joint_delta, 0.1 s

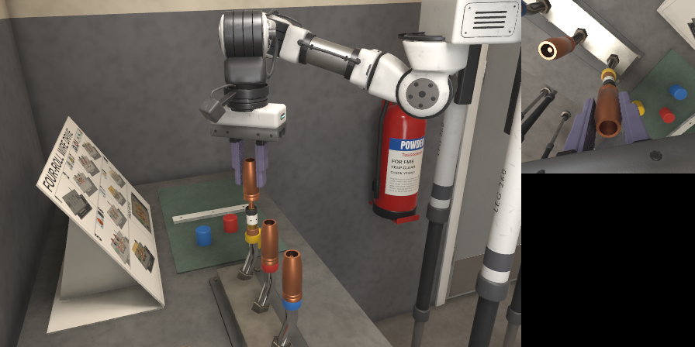R joints 26 106 -79 116 -71 93 20, 588 239 227, 0 0 -100, 95 -31 0, 26. Torso joints 662. Base. Camera 534 868 494, 5 -92 -38, -100 -5 -3

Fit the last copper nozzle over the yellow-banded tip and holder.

R500498497502497498501492
